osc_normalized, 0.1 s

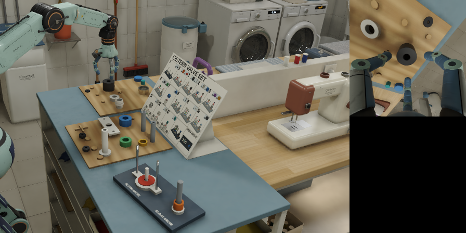R 583 317 95, 0 0 -100, 1 100 0, 79, tips 0 -47 146, 41 24 146, -41 24 146. Base. Camera 0 -1487 902, 41 77 -48, 90 -44 6

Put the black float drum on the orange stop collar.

[0.000, 0.000, -0.002, 0.000, 0.000, 0.000, -0.12, 0.000, 0.000, 0.000, 0.000, 0.000, 0.000, 0.000, 0.000, 0.000, 0.000, 0.000, 0.000]
